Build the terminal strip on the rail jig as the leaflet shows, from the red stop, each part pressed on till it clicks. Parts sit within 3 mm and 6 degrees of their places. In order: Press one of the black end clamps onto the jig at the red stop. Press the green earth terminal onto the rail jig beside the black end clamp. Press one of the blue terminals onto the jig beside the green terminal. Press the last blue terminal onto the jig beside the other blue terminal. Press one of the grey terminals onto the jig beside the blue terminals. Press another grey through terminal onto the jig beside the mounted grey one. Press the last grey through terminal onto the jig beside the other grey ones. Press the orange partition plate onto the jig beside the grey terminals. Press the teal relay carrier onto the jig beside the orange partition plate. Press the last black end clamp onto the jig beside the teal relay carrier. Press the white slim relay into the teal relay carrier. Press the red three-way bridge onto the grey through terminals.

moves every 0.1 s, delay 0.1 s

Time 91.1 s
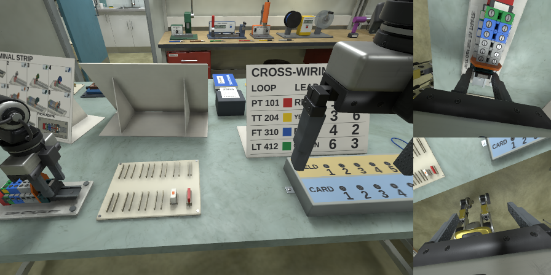C537 R542544292500600500600500494110e605522280 L403605335500600501495499600044e379534269

L502480500
L513477500
L530485499
L543495499e510494517
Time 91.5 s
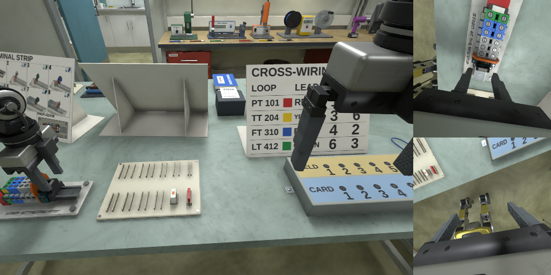C537 R542544292500600500600500494110e606522281 L406598335500600501495499600044e379532268

L549501499
L551504499
L551505498
L551505498
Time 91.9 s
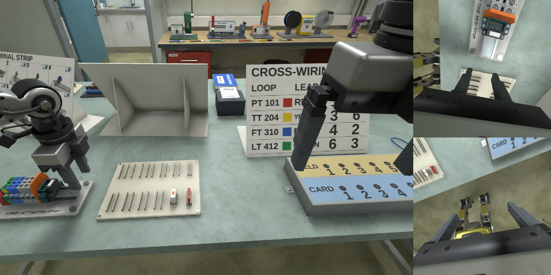C537 R542544291500600500600500494110e605522280 L426597334499600501495499600044e384530277

L551505499
L551504499e525498526
L550505499e528499526
L550505499e530501525
